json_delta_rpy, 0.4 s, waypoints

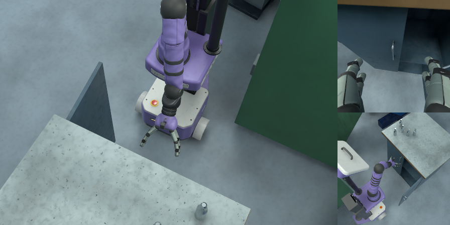R 533 173 846, 69 13 -71, 18 -98 -1, 126, tips 18 -74 147, 18 74 146, -18 74 147, -18 -74 147. Camera 1194 467 2508, -44 -18 -88, -45 89 4

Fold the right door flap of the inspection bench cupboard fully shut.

{"arm": {"position": {"x": -2.0, "y": -137.0, "z": 58.5}, "rotation": {"roll": -0.5, "pitch": 2.1, "yaw": -8.9}, "thumb": {"thumb_x": 0.0, "thumb_y": 0.2, "thumb_z": 0.1}, "index": {"index_x": 0.0, "index_y": -0.5, "index_z": 0.4}, "middle": {"middle_x": 0.0, "middle_y": -0.1, "middle_z": 0.0}, "ring": {"ring_x": 0.0, "ring_y": 0.1, "ring_z": 0.0}}}
